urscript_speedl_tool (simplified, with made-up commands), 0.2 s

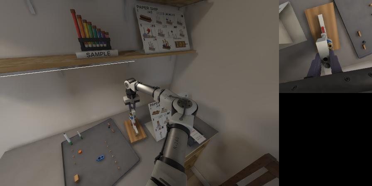R -57 491 556, 1 100 -1, -93 1 -38, 21. Base. Head 0 31. Camera 697, 0 52 85, 100 0 0

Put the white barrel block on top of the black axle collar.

speedl(in_tool([-0.001, 0.008, 0.021, 0.00, 0.00, 0.00]), a=5)
rq_move(221)
set_base([0.000, 0.000, 0.00])
set_head([0.00, 0.00])
